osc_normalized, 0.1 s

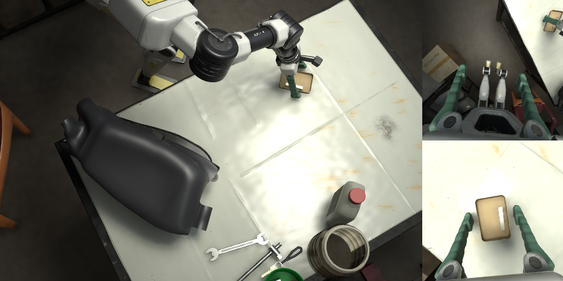R 669 -263 20, 34 1 -94, 5 -100 0, 100. L 429 80 393, 0 0 -100, 0 -100 0, 124. Camera 585 -1036 1541, -9 30 -95, 96 28 0

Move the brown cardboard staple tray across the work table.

[-0.008, -0.003, 0.066, 0.000, 0.000, 0.000, -0.61, 0.000, 0.000, 0.000, 0.000, 0.000, 0.000, -1.00]
